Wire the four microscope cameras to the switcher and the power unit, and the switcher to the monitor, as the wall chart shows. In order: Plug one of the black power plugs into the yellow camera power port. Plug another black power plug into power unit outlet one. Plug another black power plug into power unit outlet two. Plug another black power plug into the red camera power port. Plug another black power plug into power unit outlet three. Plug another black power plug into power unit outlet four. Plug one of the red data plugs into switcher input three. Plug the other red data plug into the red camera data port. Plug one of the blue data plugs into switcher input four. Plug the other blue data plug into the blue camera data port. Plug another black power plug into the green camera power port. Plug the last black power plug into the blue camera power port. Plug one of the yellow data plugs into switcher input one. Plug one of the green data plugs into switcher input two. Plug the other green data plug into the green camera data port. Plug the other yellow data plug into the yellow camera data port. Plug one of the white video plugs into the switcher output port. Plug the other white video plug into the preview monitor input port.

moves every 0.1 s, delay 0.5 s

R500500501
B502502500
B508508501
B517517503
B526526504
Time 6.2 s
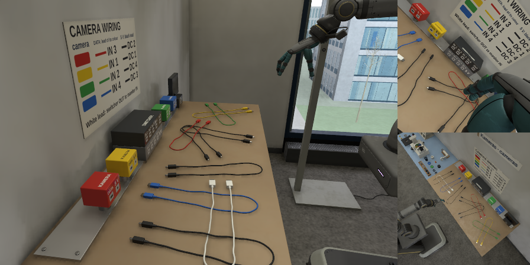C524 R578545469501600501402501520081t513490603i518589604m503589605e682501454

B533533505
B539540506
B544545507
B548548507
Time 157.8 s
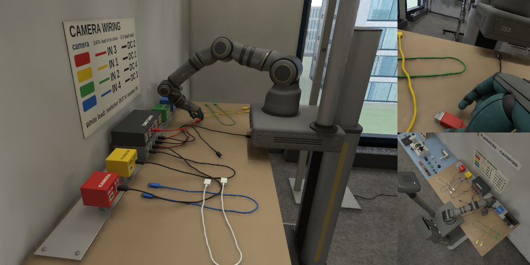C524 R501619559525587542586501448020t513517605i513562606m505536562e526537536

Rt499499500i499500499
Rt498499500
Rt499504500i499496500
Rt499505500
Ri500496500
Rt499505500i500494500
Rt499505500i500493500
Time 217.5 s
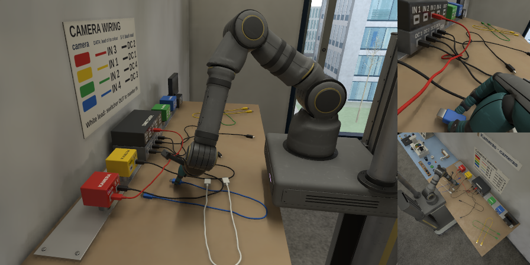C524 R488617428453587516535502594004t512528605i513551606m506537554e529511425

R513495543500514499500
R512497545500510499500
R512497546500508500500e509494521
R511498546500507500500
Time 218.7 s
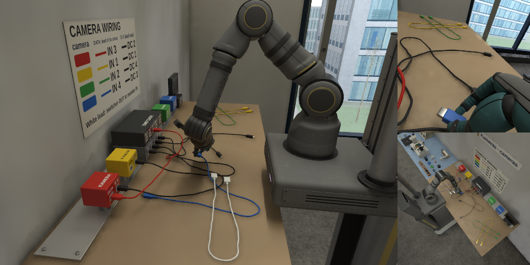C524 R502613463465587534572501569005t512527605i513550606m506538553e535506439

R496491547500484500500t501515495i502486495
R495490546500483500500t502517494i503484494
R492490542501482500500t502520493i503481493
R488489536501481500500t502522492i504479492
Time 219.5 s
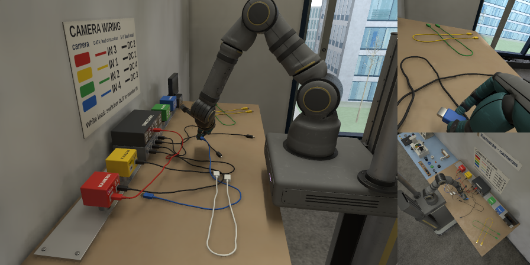C524 R504610491463587531567502575004t512527605i513550606m506538553e542502447

R462485495500477501500t501514495i502487495
R460487495500478501500
R458491494500482500500t502517494i503484494
R457496495500486500500t501515495i502486495
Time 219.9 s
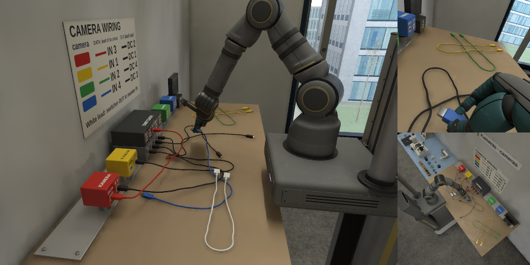C524 R497606500457587522547501588004t512528605i513550606m506538553e546500449

R458500496500490500500t502517494i503484494
R462502498t502519493i503481493
R470502500t502522492i504479492
R478502501t502524491i503477490
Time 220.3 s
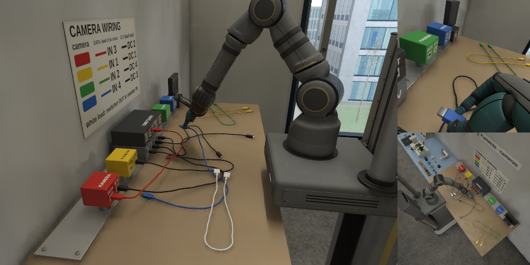C524 R485601498452587511525501597004t512527605i513550606m506538553e546500448

R487501501t503526489i504475488
R493500500t502519493i503481492
R497500500500499500500t502513496i502486495
Rt502514496
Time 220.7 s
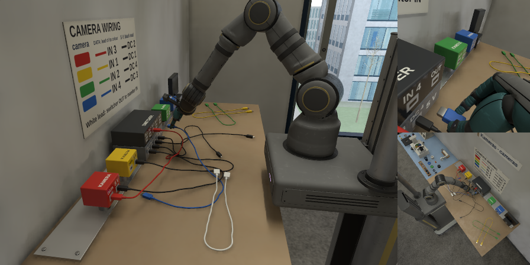C524 R474601497452587506515501599004t512528605i514550606m506538553e543503449

hold
hold
hold
hold
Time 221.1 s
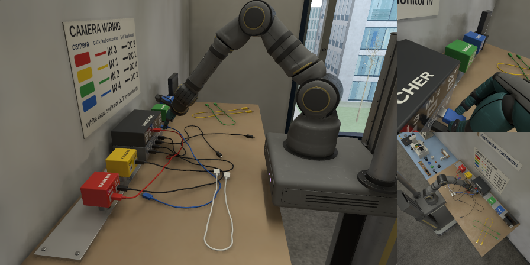C524 R468602497452587506514501599004t512528605i513551606m506538553e540505450

R498497500499503495500
R497495499498506491500
R496495498498507489500
R497496498498506490500
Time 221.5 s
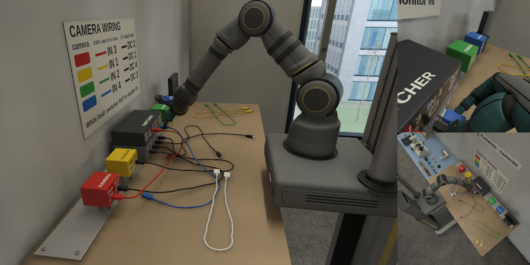C524 R468602497452587505513501599004t512528605i514551606m506538553e540505450

R497498498
R497499499
R497500500
R496500501t503514495i501486495
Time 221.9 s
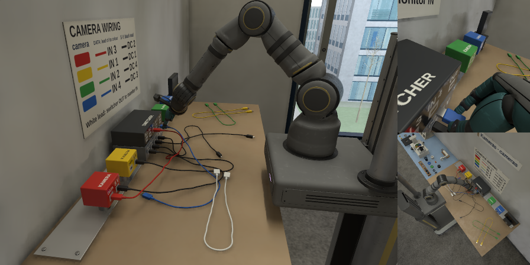C524 R468601497456590506517501599004t512528605i514551606m506538553e540506450

R496500501
R495500501
R495500500
R495500500
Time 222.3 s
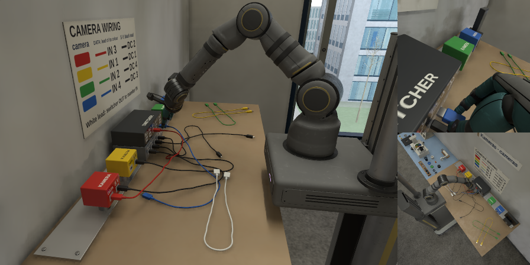C524 R467600496463593507521501598004t512528605i514551606m506538553e539507450

R494500499t503517494i503484494
R493501499t503519493i503481493
R492501499t504522492i504479491
R491501499t504524491i504477490
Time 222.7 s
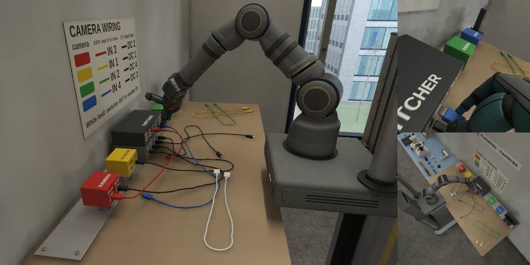C524 R466601497463593507521501598004t513527605i513551606m506538553e538508451

R491501500t505525490i505476489
R491500500t505525489
R490501501t506525489i504476488
R491501501
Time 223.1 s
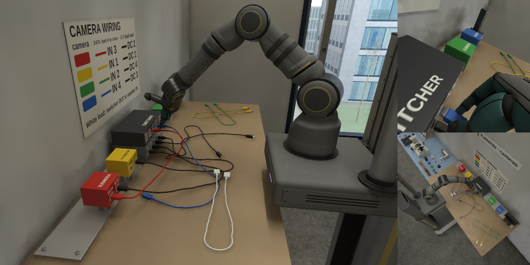C524 R465600496463593507521501598003t512528605i513550606m506538553e537509451

hold
hold
Rt510523490i504475488
hold
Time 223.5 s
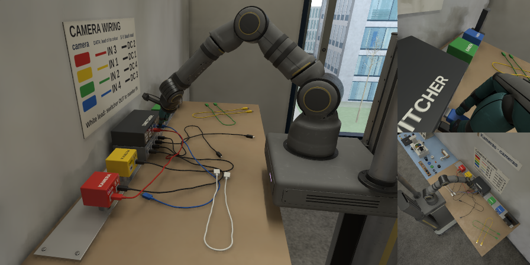C524 R464601496463593507521501598001t509530604i513549606m506538553e537510451

hold
R495501499
R494501499t512523490
hold
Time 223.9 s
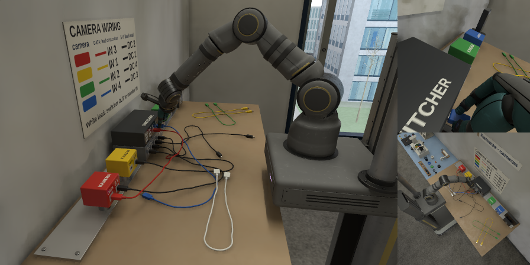C524 R463601497463593507522501598000t508531603i514549606m506538553e536510451

R493501499
hold
hold
hold
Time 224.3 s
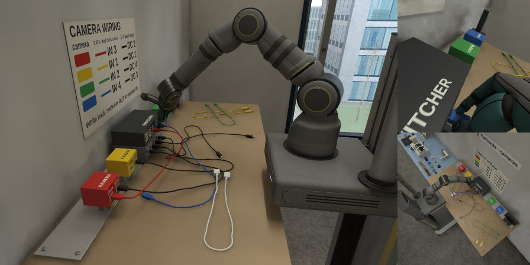C524 R463601497463593507522501598000t508531604i513549606m506538553e536510451

R496501501499497501500
R498500501499495501500
R501500501499492500500
R502500501500491500500
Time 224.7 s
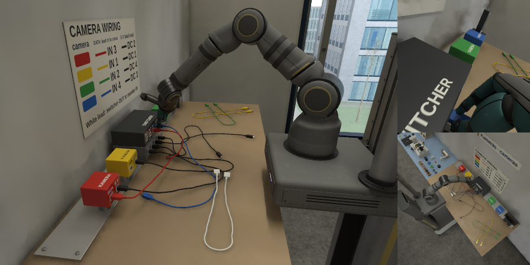C524 R462601496463593507522501598000t509531604i513549606m506538553e536511451

R503499501500491500500
R504499501500492500500
R504499502500494500500
R504499502500495500500
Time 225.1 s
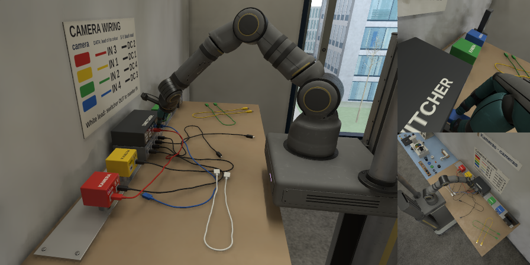C524 R463601497463593505518502598001t511530604i513549606m506538553e537510451

hold
hold
hold
hold
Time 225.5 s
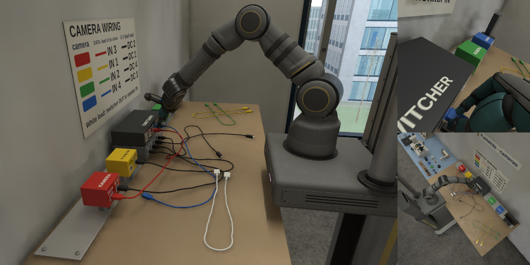C524 R463601497463593502509502600001t514530604i514549606m506538553e539508451

Rt503520492i503482492
Rt501507498i501494498
Rt500499500i500501500
Rt500499500i500501500
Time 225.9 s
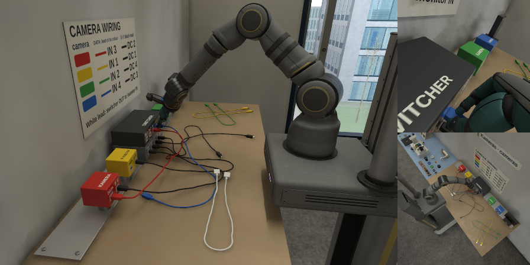C524 R464601497463593501506502600002t516529605i513548606m506538553e539507452

Rt500499500i500502500
Rt500499500i500502500
Rt500496499i500506499m500500501
Rt498491499i499509500m500501503
Rt497493499i499507500m500499504
Rt498496500m499500505
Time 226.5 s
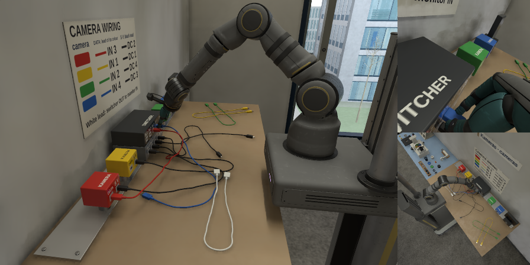C524 R464600497463593501507502600006t516526605i513550606m506538553e540507452

Rt499500500m499500505
Rt499501500m500500503
Rm500500502
hold
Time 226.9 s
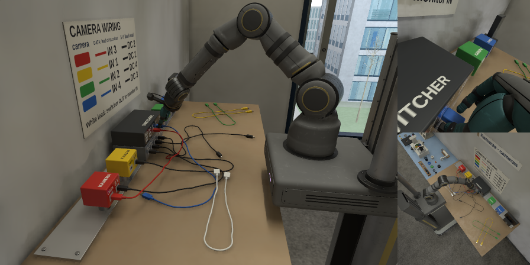C524 R464600497463593501507502600016t514520604i513558606m506538555e540507452

Rm500500501
Rm500500501
hold
Rm500500501
hold
R501499500t500499500i500501500
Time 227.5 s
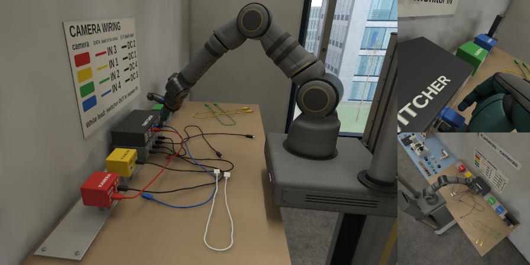C524 R464600497463593501507502600016t513520604i513559606m505538561e540507452

R506495499m500499501
R511489497
R518484492500501502500
R524481484500502503500
R527484473501505505500
R527488463501507506500
R526492456501508507500
R524494453501509508500
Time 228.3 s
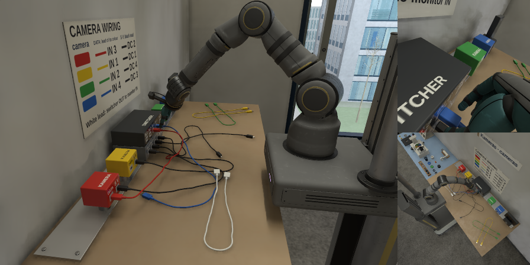C524 R467598496462593501507502600017t513519604i513560606m505537562e542504450

R519497451501509507500
R514501450501509505500
R509505448500508502500
R506507448500508500500
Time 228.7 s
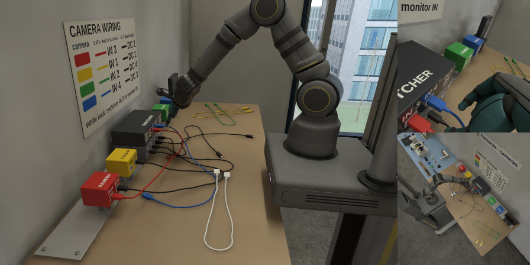C524 R475594487457590504512501599017t513519604i513560606m505537562e548497444

R503508447500508500500
R503508447500509500500e485508490
R503508447500509500500
R503508447500508500500
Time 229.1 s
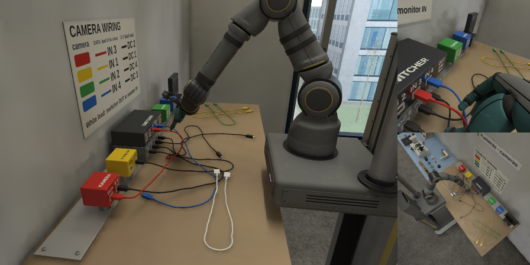C524 R480593472452587509521501598017t513519604i513560606m505537562e549495438

R502508447500508499500
R502509447500508499500
R502509448499508499500
R502511449499508500500
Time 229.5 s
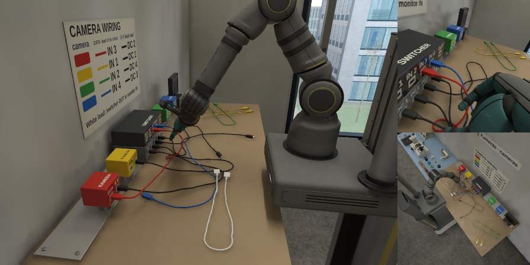C524 R481596456452587514530501595017t513519604i513560606m505537562e545496434

R500519454499509500500
R498528459500509500500
R495536464500509500500
R492539467500508500500
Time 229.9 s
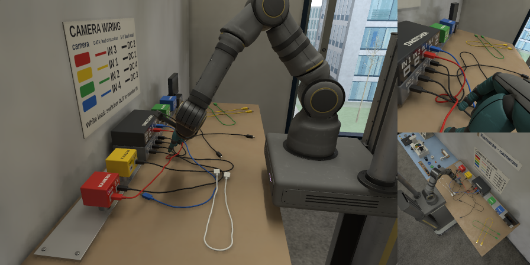C524 R482598441454587517537501593017t513519604i513560606m505537562e541499431

R485536468500507500500
R477530470
R472523474
R470517479
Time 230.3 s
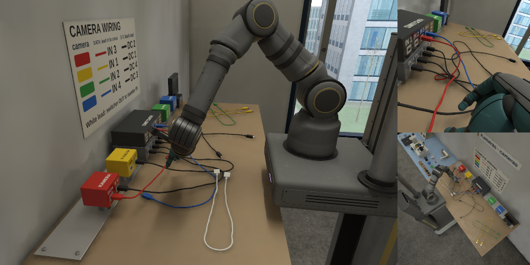C524 R482605426456587522547501588017t513519604i513560606m505537562e531509424

R474512485
R479509490
R485507495
R489508498
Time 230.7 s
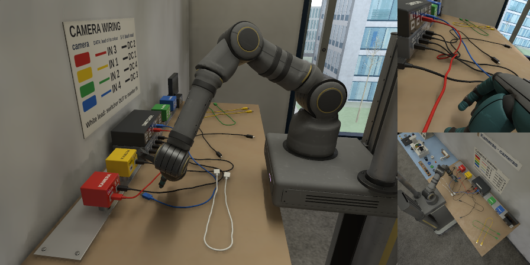C524 R477615417458587525552501585017t513519604i513560606m505537562e525518419

R492508500
R494507502
R496505502
hold
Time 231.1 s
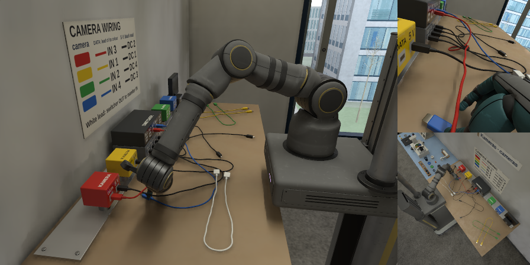C524 R469619412458587525552501585017t513519604i513560606m505537562e521529414

hold
hold
R498503502t500499501
R497503503
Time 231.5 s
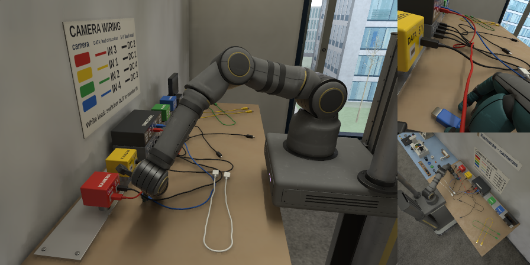C524 R467621412458587525552501585017t513519604i513560606m505537562e520531413

R496504504
R496504505i500500499
Rt499498500
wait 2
Ri500500501
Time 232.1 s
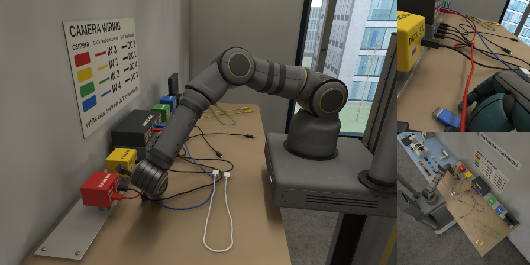C524 R466621412457587524552501586017t513519605i513560606m505537562e520532413

Rt498498500
Rt499504500i500498500
Rt500511498i501492498m500500498
Rt501519495i502484495m500500497
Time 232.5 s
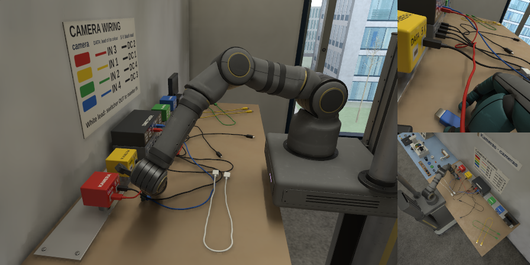C524 R466621413457587524552502586017t513519604i513560605m505537562e520532414

Rt502525492i503479493
Ri502484494m500500497
hold
Rt500519493i502484494m500500497
Ri503483494
Rt500520493m500500497
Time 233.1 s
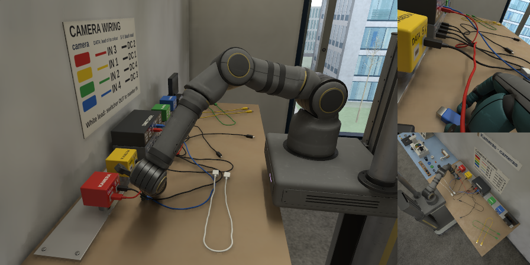C524 R465621413457587524552502586006t515526603i514552603m505537560e520532414

hold
Rt500520492i502481492m500500498
hold
hold
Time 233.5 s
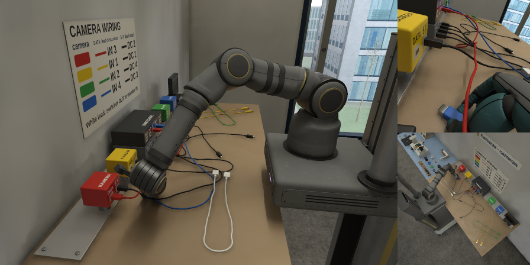C524 R465621413457587524552502586003t515528603i513551603m505537557e520532414

R505501505t500521492i501480492m500501499
R510499509
R519497515500501500500
R525495519
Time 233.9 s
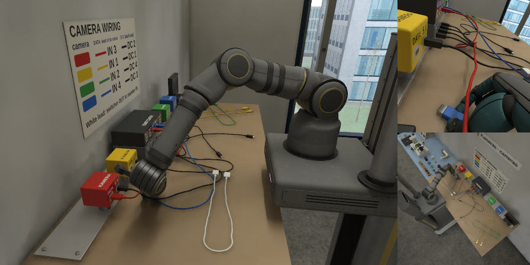C524 R465621413457587524552502585003t515529603i515552604m506537554e520532414

R530494522500503500500
R533492524500504499500t504517493i496483492
R532489524500505499500t505509497i495490496m500500499
R531485524500505499500t505506498i496492497
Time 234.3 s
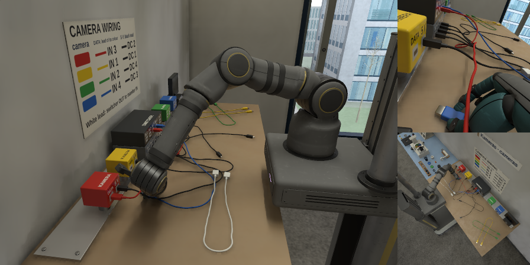C524 R467621414457587524552502585003t514529604i519551605m505538553e520530415

R527480522500505499500
R524475520500505499500t501509497
R521473522500505500500t500512496i502489496
R519475524501505500500t499510497i502491497
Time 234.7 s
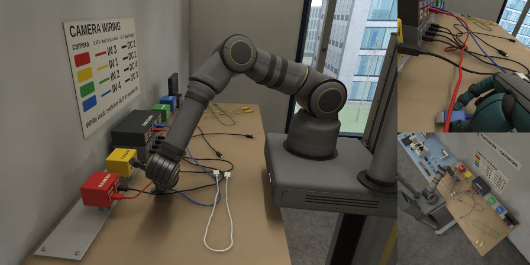C524 R476619420458587525554502584002t508531603i516552605m505538553e523522419

R517480530
R515486534501504499500t500509497
R514489537500503499500t500509497
R513491539500503500500
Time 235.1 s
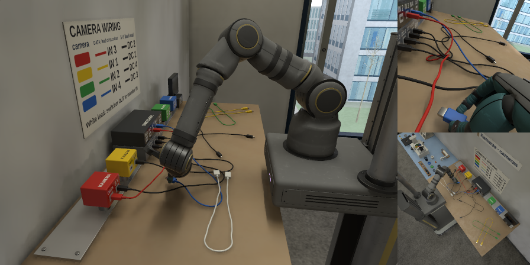C524 R484613427459587527558502581004t511528604i513552605m506538552e527514423

R513492539500503500500
R512493540
R511495541500500499500
R510496542500497499500
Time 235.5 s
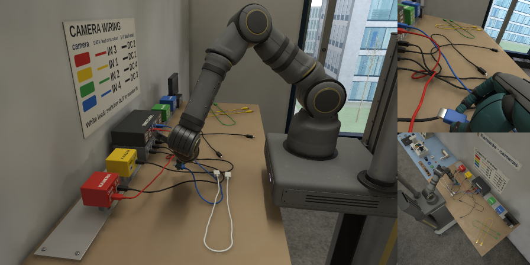C524 R489608434460587529561501579004t509528604i514552605m506538552e531508426

R509497542500495500500
R509498542500494500500
R509499541500494500500
R509499542500494500500
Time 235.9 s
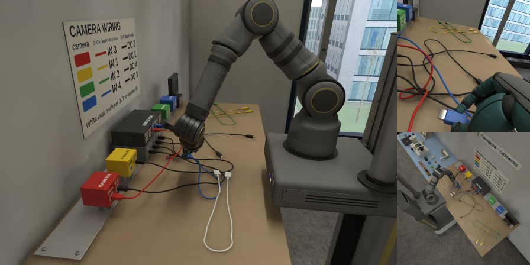C524 R493605447461587530564501577004t508529603i514552605m506538552e537503432

R509499542500494500500
R509498542500494500500
R509498542500494500500
R509498541500494500500
